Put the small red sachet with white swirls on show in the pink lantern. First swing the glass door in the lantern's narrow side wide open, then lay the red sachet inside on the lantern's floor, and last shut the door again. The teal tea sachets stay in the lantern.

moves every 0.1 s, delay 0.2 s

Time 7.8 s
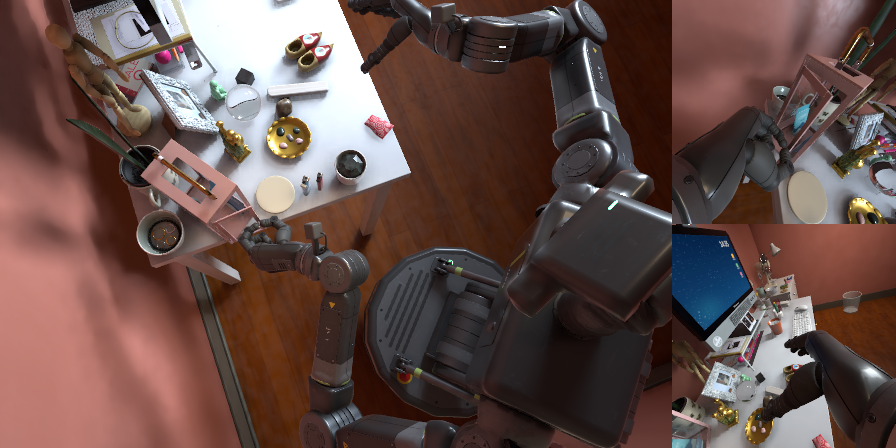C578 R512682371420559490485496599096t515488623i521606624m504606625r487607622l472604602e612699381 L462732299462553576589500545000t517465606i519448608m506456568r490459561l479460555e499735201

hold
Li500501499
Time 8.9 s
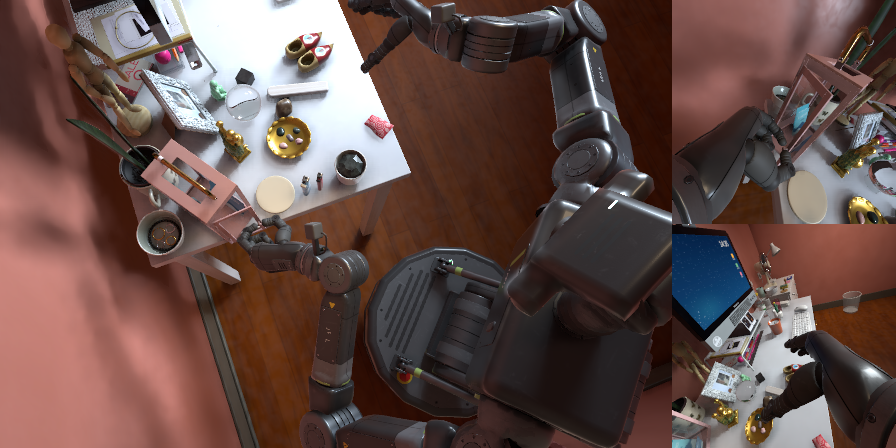C578 R512682371420559490485496599096t515488623i521606624m504606625r487607622l472604602e612699381 L462732299462553576589500545006t517470606i519441608m506456569r490459561l478460555e499735201

Lt499504499m500500504r500500502l500500502
Lt500500499r500500502
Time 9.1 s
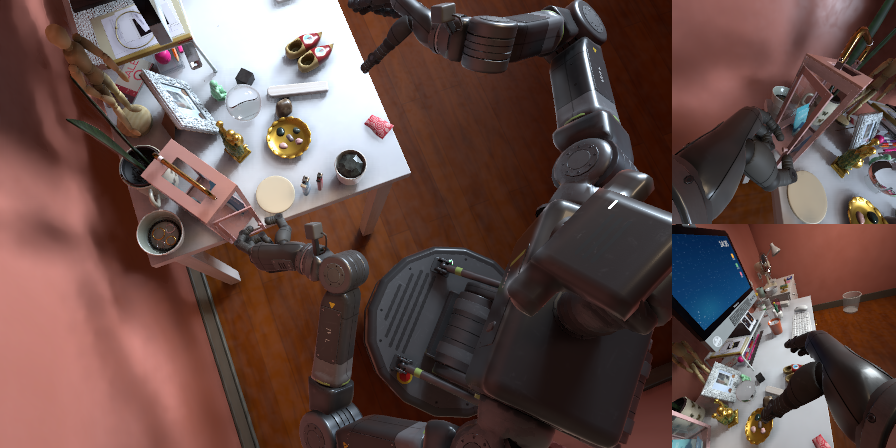C578 R512682371420559490485496599096t515488623i521606624m504606625r487607622l472604602e612699381 L462732299462553576589500545017t517477607i517433608m506456570r490459563l478460556e499735201

L501499499500499500500
L501500500500492500500
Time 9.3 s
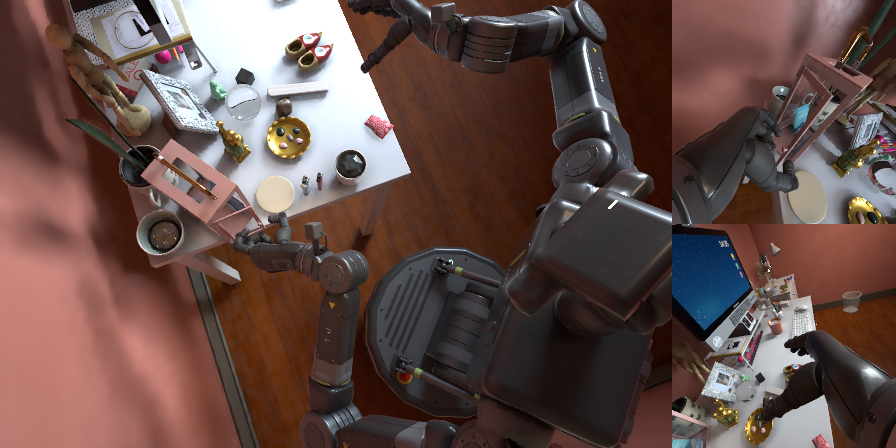C578 R512682371420559490485496599096t515488623i521606624m504606625r487607622l472604602e611699381 L462732299462553576589500545026t516482607i516426608m506457573r490460565l478460558e499735201

L502501501500484500500l501501501
L502501502500480500500
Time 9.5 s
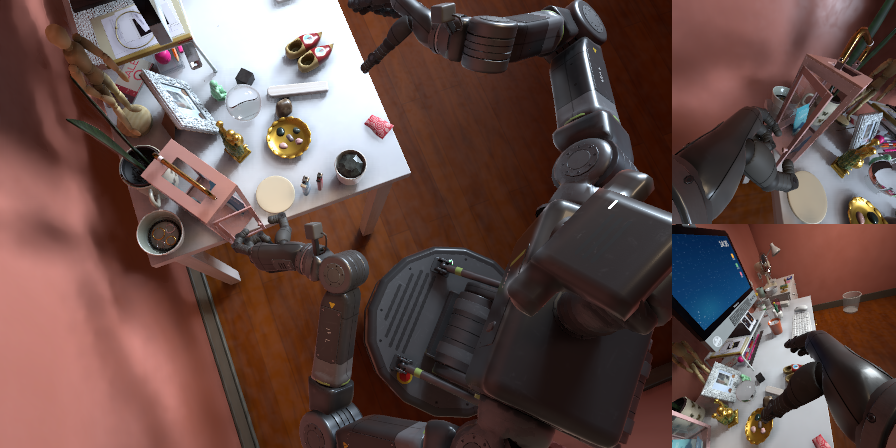C578 R512682371420559490485496599096t515488623i521606624m504606625r487607622l472604602e611699381 L462732299462553576589500545025t516481606i516426608m506457574r490460566l478460558e499735202

L501500503500479500500e510503537
L500499503500479500500
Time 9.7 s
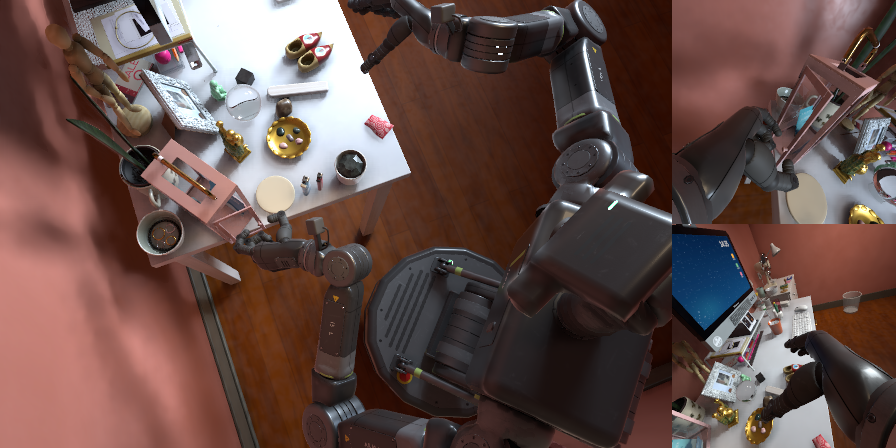C578 R512682371420559490485496599096t515488623i521606624m504606625r487607622l472604602e611699381 L462732300455553572584500554025t516481606i516426608m506456574r490460566l478460559e501737207

L499498503501479500500
L497499502500479500500
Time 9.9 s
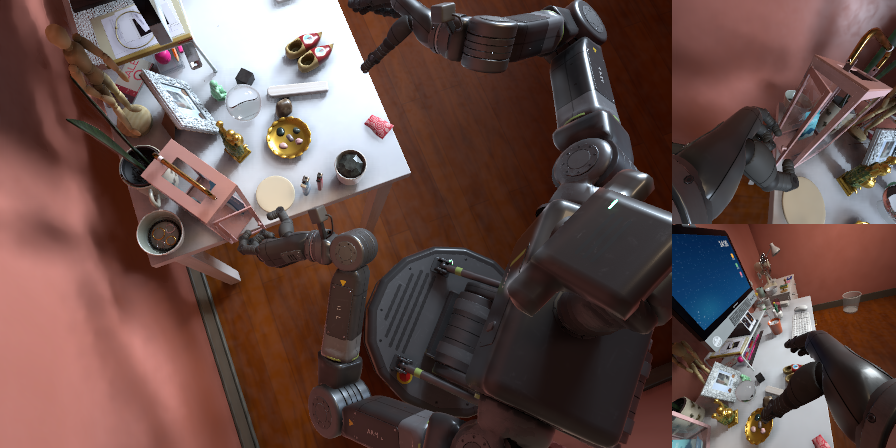C578 R512682371420559490485496599096t515488623i521606624m504606625r487607622l472604602e612699381 L461733300445553564576500565025t516481606i516426608m506456574r490460566l479461559e503738214

L495499501500480500500
L492499498500485500500
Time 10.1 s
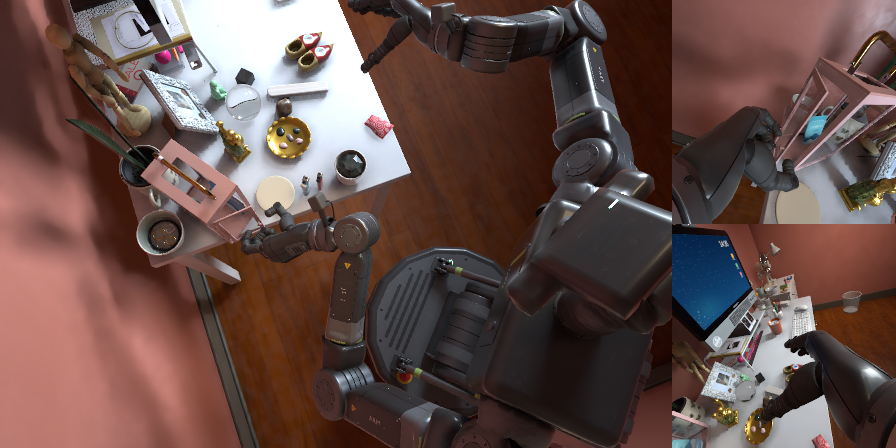C578 R512682371420559490485496599096t515488623i521606624m504606625r487607622l472604602e611699381 L461732301436553556566500575025t516481606i516426608m506456574r490460566l479461559e505738221

L489499495500490500500
L487499492500495500500e502500503
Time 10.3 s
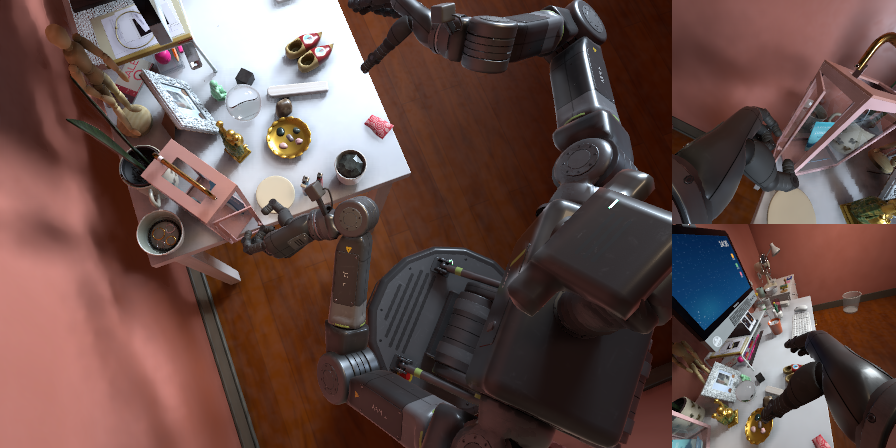C578 R512682371420559490485496599096t515488623i521606624m504606625r487607622l472604602e611699381 L460732301429553546554500584025t516481606i516426608m506456574r490460566l479461559e507737228

L489499490e503504497
L498499487500502500500
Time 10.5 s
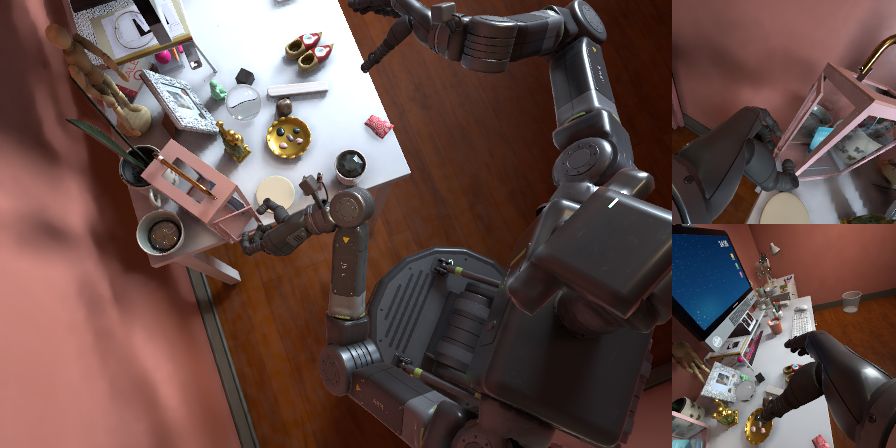C578 R512682371420559490485496599096t515488623i521606624m504606625r487607622l472604602e611699381 L457732300425553540548500588025t516481606i516426608m506456574r490460566l479461559e507736231

L505499483500505501500
L507499480500508500500
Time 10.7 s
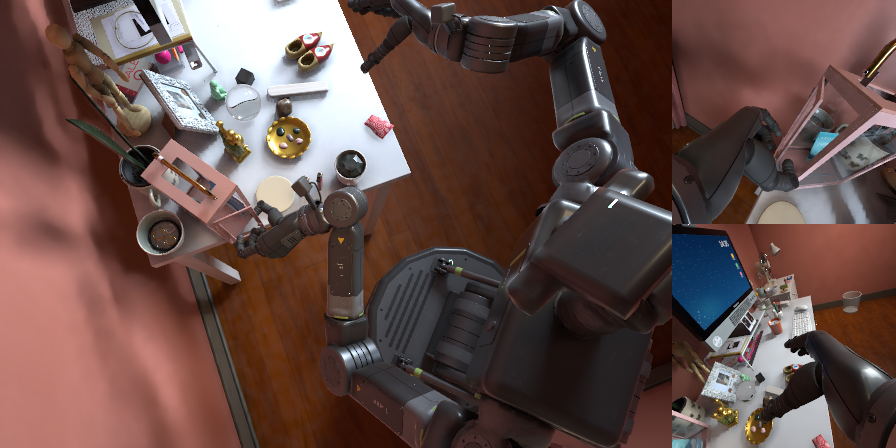C578 R512682371420559490485496599096t515488623i521606624m504606625r487607622l472604602e611699381 L455733298425553539546500589025t516481606i516426608m506456574r490460566l479461559e508737230

L505500477500510500500
L502499475500511500500
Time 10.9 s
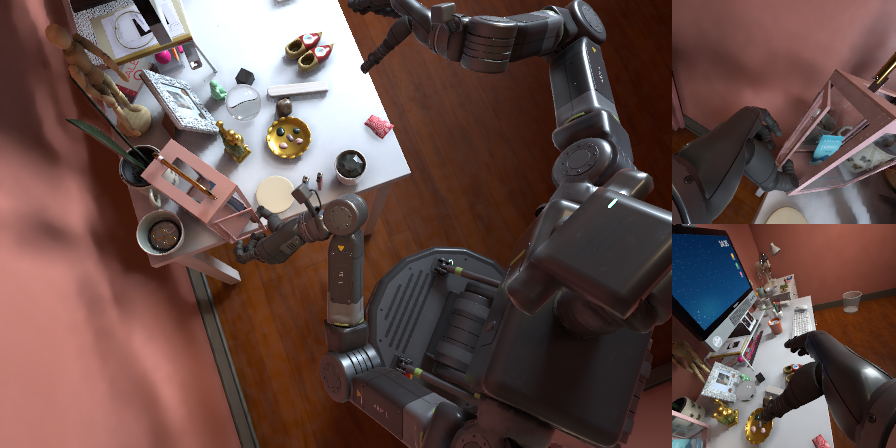C578 R512682371420559490485496599096t515488623i521606624m504606625r487607622l472604602e611699381 L456732295426553541549500587025t516481606i516426608m506456574r490460566l479461559e508738226

L499500474500512500500
L494499475500512500500e493500456
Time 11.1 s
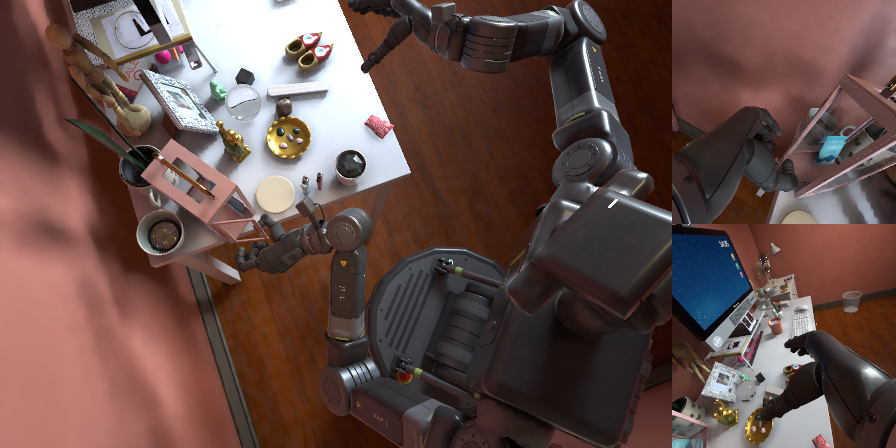C578 R512682371420559490485496599096t515488623i521606624m504606625r487607622l472604602e611699381 L457732291429553546554500584025t516481606i516426608m506456574r490460566l479461559e508740220

L490499476501512500500e492496456
L488499479500511500500
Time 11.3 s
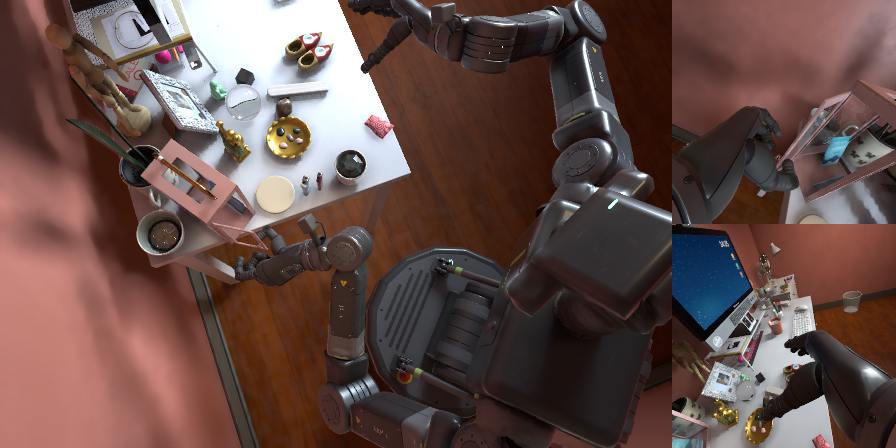C578 R512682371420559490485496599096t515488623i521606624m504606625r487607622l472604602e611699381 L457733286433553552561500579025t516481606i516426608m506456574r490460566l479461559e507741211

L487499482500510500500
L488498486500507501500
